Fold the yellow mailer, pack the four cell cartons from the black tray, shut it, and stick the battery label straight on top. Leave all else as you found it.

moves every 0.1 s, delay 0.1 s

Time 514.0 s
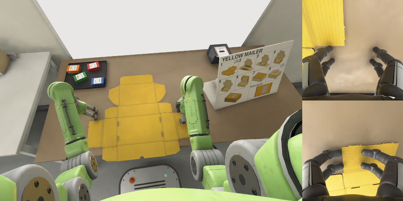C560 R544687331502599487510487401040t518470630i518526629m482526629r482471629e546632266 L410684329500600500401500489099t518558646i518443646m482443646r482556647e439637263

Rt500499501 Lm500499500 B461500500
R500501500t500498501r500497501 B475500500
Rr500498501 B489500500
Rt500499500 Lr500501500
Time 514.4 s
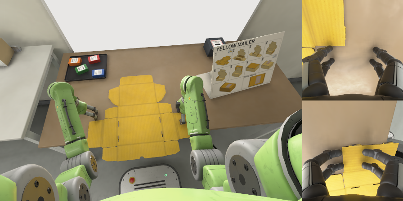C560 R544687332501599487510487401044t518470631i518530630m482530630r482470630e546632266 L410684330500600501401500489099t518558646i518443647m482443646r482556647e439637262

Rt500499500i500501500
hold
Li500500501
Rr500497501
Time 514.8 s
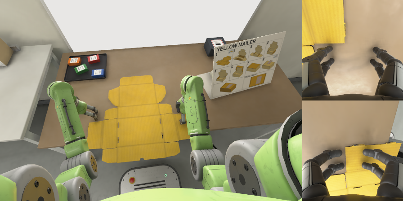C560 R544688331501599487510487401045t518470630i518530630m482530630r482471630e547631263 L410684329500600500401500489099t518558646i518443647m482442646r482557647e440637260

Rt500498501r500497501
Lr500501500
Rt501499501 Lr500501500
Li500500499r500501500
Rr500497501 Lr500500501
R500497500500500500500 L500496500r500500501
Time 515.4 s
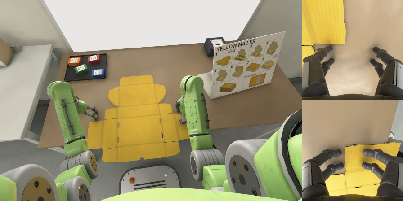C560 R544687331501599487510487401046t519469630i518530630m482530630r482470630e547632263 L410684329500600500401500489099t518558646i518442647m482442646r482557646e440637260

R500491500t500500502 L499490500
R500486501r500500501 L499486501r500500499
R500484501t499501500r500501500 L500485500r500500499
R494488495502500500500t499504499i500497500m500498500r500505499 L503487504501500496500t500497500i500503500m500503500r500497499
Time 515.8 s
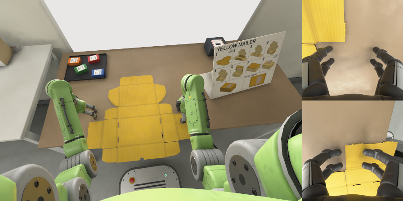C560 R544683331502599487510487401046t519469632i518530630m482530630r482468631e547630263 L410680329500600500401500489099t518558646i518442646m482442646r482557647e439635260

R483494486506500501500t500504498i500492498m500492498r500508498 L506491511503501490500t500492501i500513501m500512501r500490501
R475498480509500501500t500500499i500498500m500498500r500501499 L509494515505502486500t500498500i500503500m500503500r500498500
R471500478510500501500t500503500i500497501m500497501r500503501 L510494517506502484500t500498500i500502500m500502500r500498500
R471501477510500501500t500504500i500496501m500497501r500504501 L511495517505501484500i500501500m500502500r500497500
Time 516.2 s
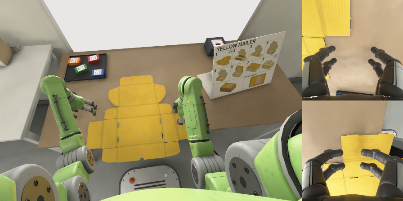C560 R538681327501600495510494401038t519472630i518526630m482525630r482473630e547631255 L412677334512599504401512491086t518552647i518450647m482449647r482552647e437633263

R472501478510500502500 L511495517505501484500t500498500
R472501478510500502500t500504500i500495500m500495500r500505500 L510496516505502484500t500496500i500505500m500505500r500495500
R472501477510500502500t500503500i500496500m500496500r500505500 L510496516506502484500t500495500m500504500r500496500
R472501477510500502500t500503500i500495500m500495500r500505500 L510495517506501484500i500505500m500505500r500495500
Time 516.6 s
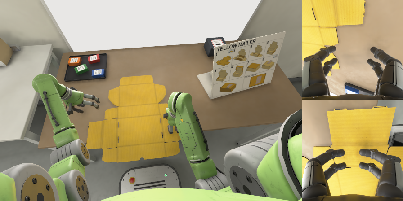C560 R524682317500599512510512401028t519477631i518521631m482522631r482478631e553634238 L418675342538592511408539495082t518550647i518452646m482452647r482548647e431630270

R471500478511500502500t500503500i500496500m500495500r500505500 L511495517506501484500t500497500i500504500m500505500r500496500
R471500477511500502500t500503500i500495500m500495500r500505500 L511495516505502485500t500493500i500505500m500505500r500495500
R471501477510499502500t500504500i500496500m500496500r500505500 L511495516505502485500t500497500i500505500m500505500r500495500
R471501477509499502500t500508500i500495500m500495500r500505500 L511495517506501484500t500497500i500505500m500505500r500495500
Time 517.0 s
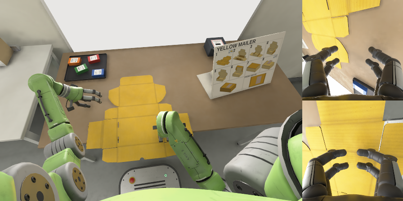C560 R513681309498597525510525404021t519480631i518517631m482517631r482483631e561634234 L422673349556582515417556500073t518545647i518456646m482457647r482544647e427628274

R472500478510500502500t500504500i500496500m500495500r500505500 L511496517506501484500t500496500i500505500m500505500r500495500
R472500479510500502500t500504500i500495500m500495500r500505500 L512496516506501484500t500495500i500505500m500505500r500495500
R471501478510500502500t500503500i500495500m500495500r500505500 L512496517505501485500t500495500i500505500m500505500r500495500
R475502481509500502500t500504500i500495500m500495500r500505500 L509496514504501488500t500495500
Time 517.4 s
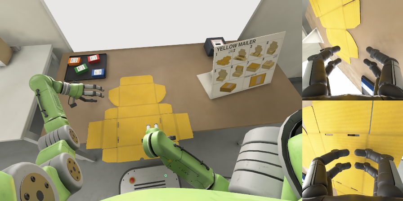C560 R499682300496591541509541409008t519487631i518511631m482510631r482490631e570635241 L428671357576562520435576508060t518539647i518463646m482463647r482537647e422623281

R484505488506500501500t500504500i500495500m500495500r500506500 Lt500494499i500508499m500508499r500492499
R491507493503500501500t500504500i500496500m500496500 Lt500485497i500521495m500521495r500479495
R493507495503500501500t500505500r500503499 Lt500499500i500499500m500499500r500501500
R494507496t500505500
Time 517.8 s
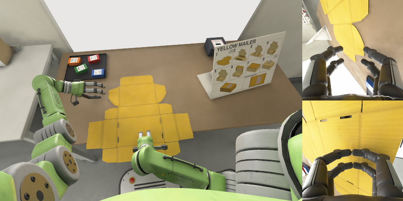C560 R492684295495587549508549413000t519492631i518506631m482507632r482494632e569636245 L430670360580556521442580511035t518528645i518477644m482477644r482523644e421622283

R497506498t500504496i500492495m500491494r500509494
R500505500t500511491i500481487m500481487r500519486
R501504500t500517486i500473478m500473478r500527477
R500504500t500519485i500472475m500472475r500529475
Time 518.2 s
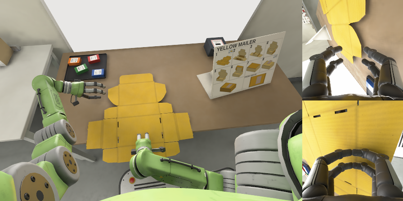C560 R491686295495587550508550414000t519494630i518505630m482505630r482495631e569637245 L430670360580556521441580511051t518534646i518466646m482466646r482534647e420622283

R500504499i500473476m500472476
R501504499
R501504499
R501504499
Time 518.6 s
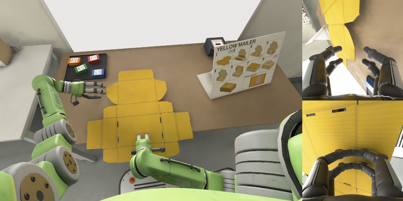C560 R491688295495587550508550414000t519495630i518504630m482505630r482495630e569637245 L430670360580556521441580511052t518534646i518466646m482466646r482534647e420622283

R501503499
R501502499
hold
hold
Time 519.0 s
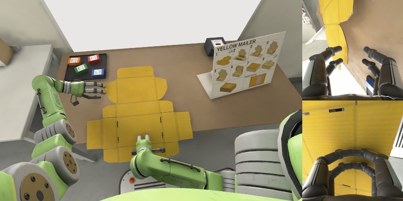C560 R491689294495587550508550414000t519495630i518504630m482505630r482495630e569637245 L430670360580556521441580511052t518534646i518466646m482466646r482534647e421622283

R500500500
R500500500501500500500
hold
hold
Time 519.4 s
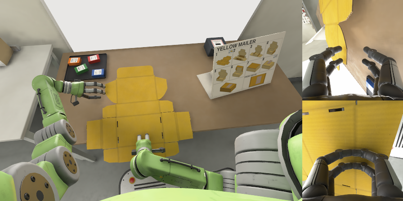C560 R491689294495586550509550414000t519495630i518504630m482505630r482495630e569637245 L430670360580556521441580511052t518534646i518466646m482466646r482534647e420622283

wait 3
L501499500
hold
L501499499
hold
L502499499
L506498501501500500500
L511497502502500500500
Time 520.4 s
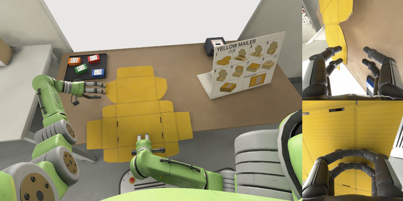C560 R491689295495586550509550414000t519495630i518504630m482505630r482495630e569637245 L430670360580556521441580511052t518534646i518466646m482466646r482534647e421622283

L513497503503500500500
L514497502503500500500
L514497502503500500500
L513497502
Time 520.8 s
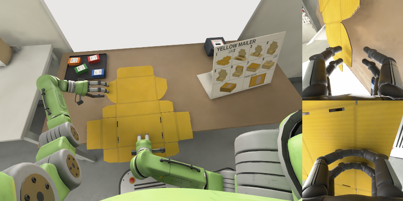C560 R491689295495586550509550414000t519495630i518504630m482505630r482495630e569637245 L436669362580555523441580514052t518534646i518466646m482466646r482534647e424625281

L514497502502500500500
L514497503503500500500
L513497502503500500500
L513497502502499500500
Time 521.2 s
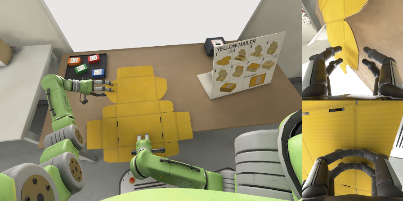C560 R491689295495586550509550414000t519495630i518504630m482505630r482495630e569637245 L441668363580555525441579516052t518534646i518466646m482466646r482534647e427626280

R501497500 L514497502502500500500
R501494501 L513497502502500500500
R500493501 L508497502502500500500
R500493500
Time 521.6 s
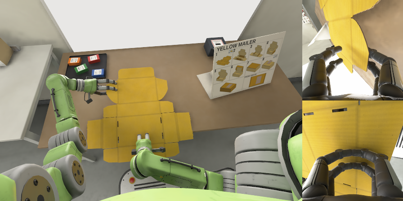C560 R491687295495586550508551414000t519495630i518504630m482505630r482495630e569637245 L447667364580554527441578519052t518534646i518466646m482466646r482534647e430628278

R500493500 L501499499
R500493501
R499492506502500500500
R499490512504500500500 Lt500501500
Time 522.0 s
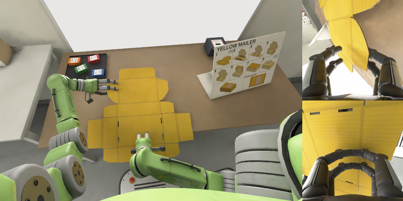C560 R491685296495586550509551414000t519495630i518504630m482505630r482495630e568637245 L447667364580554527441578519052t518534646i518466646m482466646r482534647e430628278

R498489515505500501500
R498490516505500501500
R498493518504500500500
R497496520504500500500
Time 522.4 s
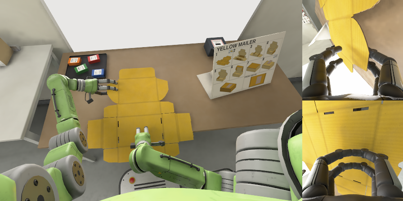C560 R490681303494583556508556418000t519495630i518504630m482505630r482495630e567637244 L447667364580554527441578519053t518535646i518466646m482466646r482534647e430628278

R497497522504500500500 Lt501499500
R497497522504500501500
R496497522504500501500
R497498520
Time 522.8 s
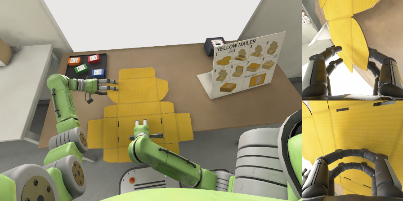C560 R488679312494580560508560421000t519495630i518504630m482505630r482495630e563638244 L447667364580554527441578519053t519535646i518466646m482466646r482534647e430628278

R498500513502500500500
R500502504 Lt499499500
R500504499
R500505499
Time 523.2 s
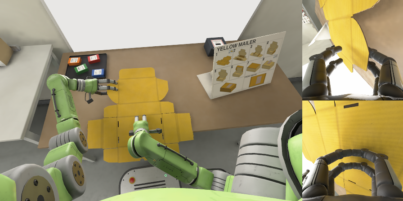C560 R487680317494579562508562422000t519495630i518504630m482505630r482495630e560638244 L447667364580554527441578519052t519534647i518466646m482466646r482534647e430628278

R500505500
R501505500
R501504499
R501505499
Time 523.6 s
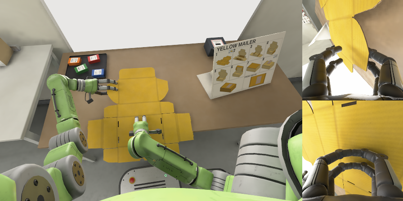C560 R487682317494578562508562422000t519495630i518504630m482505630r482495630e560639244 L447667364580554527441578519052t518534647i518466646m482466646r482534647e430628278

R501506498
R501507498 Lt500500501
R501508498
R501509498
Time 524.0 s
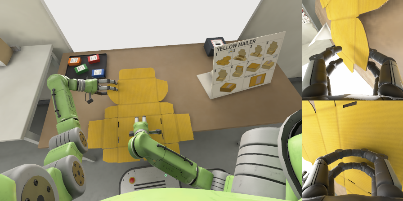C560 R487683317493578562508562422000t519494630i518504630m482504630r482495631e560639244 L447667364580554527441578519054t518536647i518466646m482466646r482534647e430628278

R501510498
R501511498 Lt500498499
R501512498
R501513498
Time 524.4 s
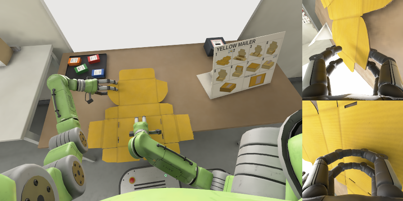C560 R487684318493579561508562422000t519494630i518503630m482504630r482494631e559639245 L447667365580554527441578519054t518536647i518466646m482466646r482535647e430628278

Lt500497499
R502513498
hold
hold
L502499499501499495500
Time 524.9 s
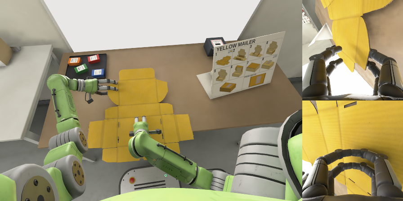C560 R487684318493579561508561421000t519494630i518503630m482503630r482494631e559639245 L447667365580554527441578519053t518535646i518466646m482466646r482535647e429628279

L505500498502499490500
L507501497502499487500
L508501497502498487500t500497500
L508500497502498487500
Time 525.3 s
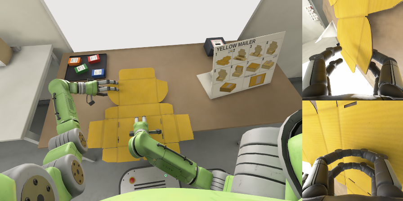C560 R487684318493579561508561421000t519494630i518503630m482503630r482494631e559639245 L449667364586541529452586520054t518536646i518466646m482466646r482535647e429629278

L508501497502498486500t500496500
L509501498503496485500t501495499
L510502499504494485500
L511501498504493485500t500494499
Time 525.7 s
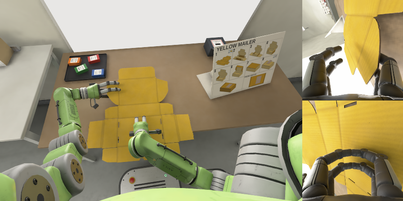C560 R487684318493579561508561421000t519494630i518503630m482503630r482494631e559639245 L453667363591522535469593522054t519536646i518466646m482466646r482535647e429630277

L511500497504493485500t500495500
L507496494504497490500
L503492491504501495500
L501490490504503497500
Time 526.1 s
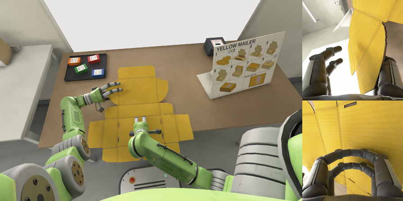C560 R487684318493579561508561421000t519494630i518503630m482503630r482494631e559639245 L456665362591504541483595526052t519534647i518466646m482466647r482535647e431633273

L501490489504504498500
L501489489504504498500
L501490489504505499500
L501491489505505500500
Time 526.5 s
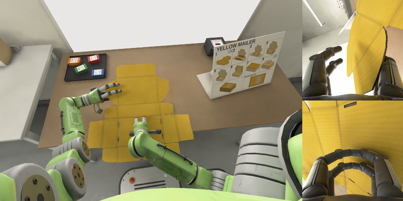C560 R486684318493579561508561421000t519494630i518503630m482503630r482494631e559639245 L456660357593499536488593534052t519533647i518466646m482466647r482535647e431634271

L502492489505506502500t500498499
L502492488505506503500
L502492487505506503500
L502493486506506503500
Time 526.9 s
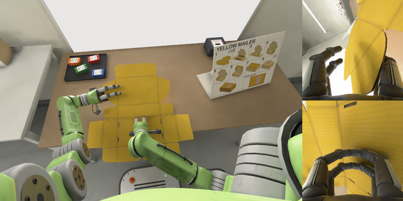C560 R486684318493579561508561421000t519494630i518503630m482503630r482494631e559639245 L457657353596500529487590541052t518534646i518466646m482466647r482535647e432634270

L502493487506507504500t500497500
L502493487505507503500
L502493489504506503500
L501496492503504502500
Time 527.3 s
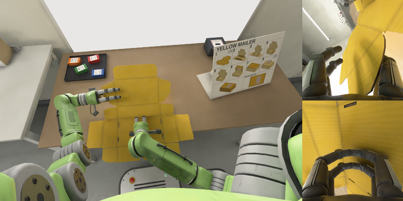C560 R486684318493579561508561421000t519494630i518503630m482503630r482494631e559639245 L458654347598503521487586550052t518534647i518466646m482466646r482535647e432634269

hold
Lt501498500
hold
L500500499
L501498494503501501500
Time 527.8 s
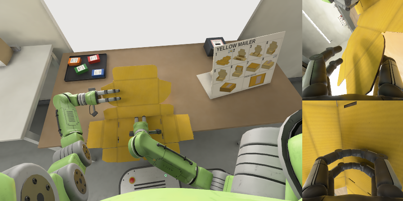C560 R486684318493579561508561421000t519494630i518503630m482503630r482494631e559639245 L458654346598504518487584552052t518534647i518466646m482466647r482535647e432634268

L501497489506502502500
L501497487508502503500t500498499
L502497486508502503500
L502496485508503503500
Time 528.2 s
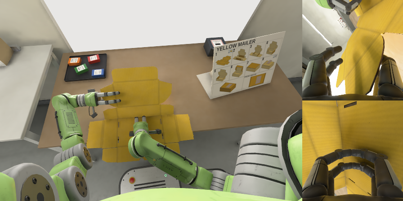C560 R486684318493579561508561421000t519494630i518503630m482503630r482494631e559639245 L459652342598506517485579560052t518534647i518466646m482466646r482535647e434636264

L501497485508503503500
L501498486508503503500
L501498486509502503500
L501499486509502503500t501499500
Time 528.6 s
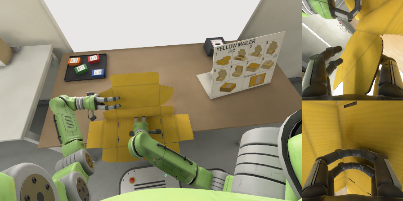C560 R486684318493579561508561421000t519494630i518503630m482503630r482494631e559639245 L460651335599510514483570570052t518534646i518466646m482466647r482535647e436637260

L501500486509501502500
L501501486509500501500
L501501486510500500500
L501501485510501500500
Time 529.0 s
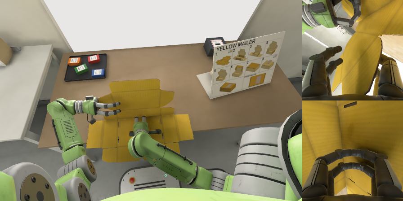C560 R486684318493579561508561421000t519494630i518503630m482503630r482494631e559639245 L460651330598511515482560578053t519535647i518466646m482466647r482535647e438638255

L501501485509501501500t500498500
L501501486509500501500
L501502486510500500500
L501503486511501500500
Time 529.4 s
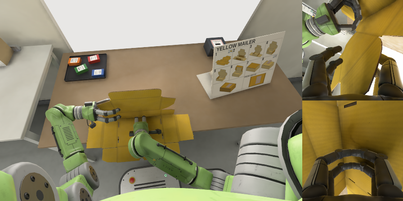C560 R486684318493579561508561422000t519494630i518503630m482503630r482494631e559639245 L461651324598510516481547586053t519535647i518466646m482466646r482535647e441639250

L501505486511501501500
L501505485512500501500
L501506485512500501500
L501506485512500501500t500498500
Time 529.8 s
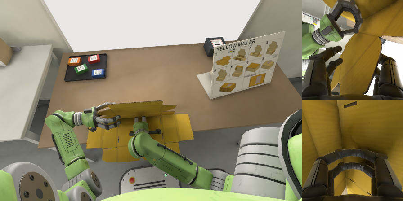C560 R486684318493579561508561422000t519494630i518503630m482503630r482494631e559639245 L461653318598508518481532593053t519534647i518466646m482466646r482535647e444640245

L501507486511500501500
L501504491507500500500
L500502497
R501513499 L500501500500501500500t500496499
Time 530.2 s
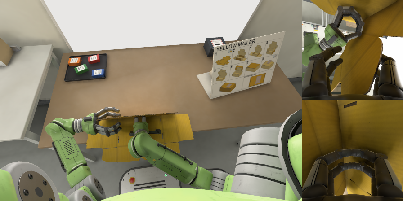C560 R486684318493579561508562422000t519494630i518503630m482503630r482494631e559639245 L462655313598506519480516597054t518536647i518466646m482466646r482535647e447641241

hold
L500501500t501495499
L500501501498500500500
L499499506494500499500t501494499
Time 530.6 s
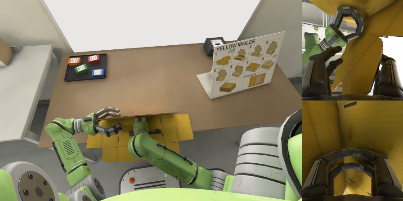C560 R486684318493579561508562422000t519494630i518503630m482503630r482494631e559639245 L462655312598507519481516597054t518536647i518466646m482466646r482535647e447641241

L498497511490500499500
L497496515488500499500
L497495516488500499500
L497495515488500499500
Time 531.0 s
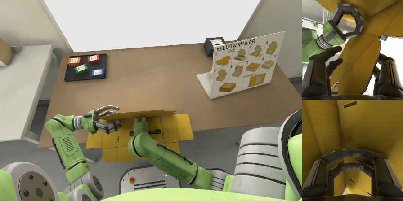C560 R486684318493579561508562422000t519494630i518503630m482503630r482494631e559639245 L461653317598508517481528594050t519532646i518466646m482466646r482535647e444640245

L496495515489500499500t500499500
L496497516490499499500t499500500
L497498517491499499500
L497499517492500499500
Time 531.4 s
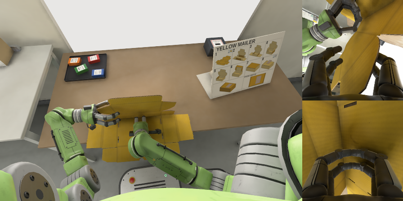C560 R486684318493579561508561421000t519494630i518503630m482503630r482494631e559639245 L460652323598509516482541589051t519532646i518466646m482466646r482535647e441640249

L496499517492500499500t500501500
L496499517492499499500
L497499516493499500500
L498500510496500500500
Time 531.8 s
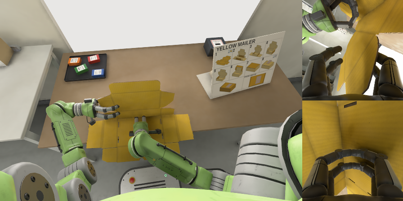C560 R486684318493579561508561421000t519494630i518503630m482503630r482494631e559639245 L459651330598509515482553583052t518534646i518466646m482466647r482535647e437638257

hold
hold
hold
L499500500
